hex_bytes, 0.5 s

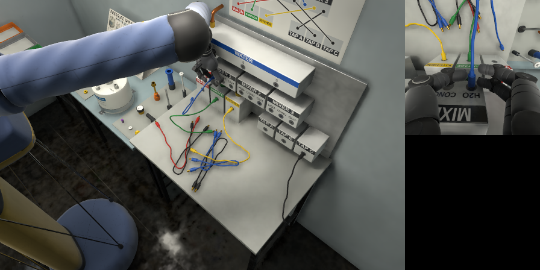R -20 943 1019, 8 99 8, -70 0 71, 18, tips 0 -21 159, 15 19 160, -15 20 160. Base. Camera 1961, -5 80 60, 100 6 0

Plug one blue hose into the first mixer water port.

828803815800800800EC08008468078007B77F98007C27FF800800800
